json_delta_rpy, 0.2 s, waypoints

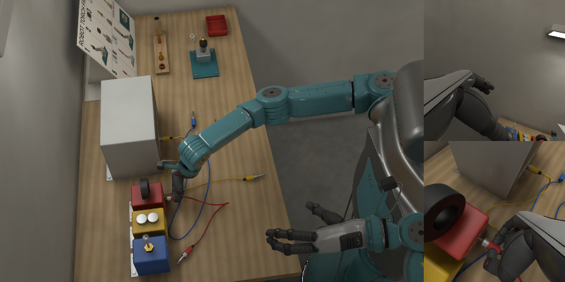R 689 -117 42, 26 56 -78, 7 -82 -57, 2, tips 17 34 106, 18 57 108, 7 45 63. L 445 178 433, 59 -65 -47, -80 -56 -22, 96, tips 15 12 123, 21 -106 124, 4 -106 125. Base. Camera 623 564 1244, -4 -59 -80, -99 11 -3

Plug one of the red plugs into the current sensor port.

{"right": {"position": {"x": 9.5, "y": -1.1, "z": 1.0}, "rotation": {"roll": 0.0, "pitch": -0.3, "yaw": -0.1}, "grip": 0.00, "thumb": {"thumb_x": 2.8, "thumb_y": 17.8, "thumb_z": -10.9}, "index": {"index_x": 3.9, "index_y": -18.2, "index_z": -13.1}, "middle": {"middle_x": 0.0, "middle_y": -0.2, "middle_z": 0.1}}, "left": {"position": {"x": 1.6, "y": 0.0, "z": -0.5}}, "base": {"forward": 0.2, "left": 0.0, "turn_left": 0.0}}
